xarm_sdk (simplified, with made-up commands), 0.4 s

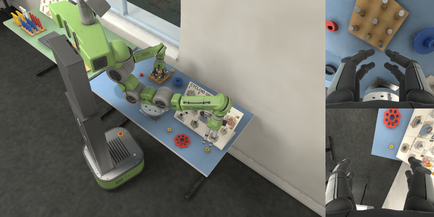R 372 -648 345, 0 0 -100, 87 49 0, 126, tips 18 -74 147, 18 74 147, -18 74 147, -18 -74 147. L 535 87 104, -1 0 -100, 70 -71 -1, 23, tips 18 19 147, 18 -19 147, -18 -19 147, -18 19 147. Base. Camera -302 -1072 1462, 38 50 -78, 82 -57 4
right.set_servo_cartesian([371.6, -648.1, 345.0, -179.9, 0.0, 119.4])
right.set_gripper_position(850)
right.move_thumb(18.4, -73.8, 146.7)
right.move_index(18.4, 73.7, 146.7)
right.move_middle(-18.4, 73.7, 146.7)
right.move_ring(-18.4, -73.7, 146.7)
left.set_servo_cartesian([534.6, 87.4, 104.1, -179.4, 0.5, 44.6])
left.set_gripper_position(153)
left.move_thumb(18.4, 19.3, 146.8)
left.move_index(18.4, -19.3, 146.8)
left.move_middle(-18.4, -19.3, 146.8)
left.move_ring(-18.4, 19.4, 146.6)
base.move(0.0, 0.0, 0.0)

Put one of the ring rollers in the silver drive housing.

right.set_servo_cartesian([371.1, -648.1, 345.3, -179.9, 0.0, 119.4])
left.set_servo_cartesian([535.2, 86.2, 85.0, -180.2, 0.1, 44.7])
left.set_gripper_position(151)
left.move_thumb(18.4, 19.5, 147.3)
left.move_index(18.4, -19.6, 146.9)
left.move_middle(-18.4, -19.6, 146.9)
left.move_ring(-18.4, 19.8, 146.9)
base.move(-0.1, -0.2, 0.0)
